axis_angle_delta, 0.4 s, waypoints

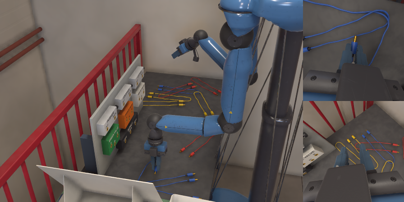R 430 -401 333, 66 -35 -67, -47 -88 0, 28. L 372 251 72, -5 17 -98, 100 2 -5, 12. Base. Camera 32 1381 1157, 25 -81 -53, -96 -28 -3

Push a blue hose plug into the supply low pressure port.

right position: 0.0 0.1 0.0; rotation: 0.77 0.32 0.55 0.4
left position: 4.8 -5.9 0.0; rotation: -0.01 -0.17 -0.99 32.8; gripper: 0.0
base: 0.0 0.0 0.0
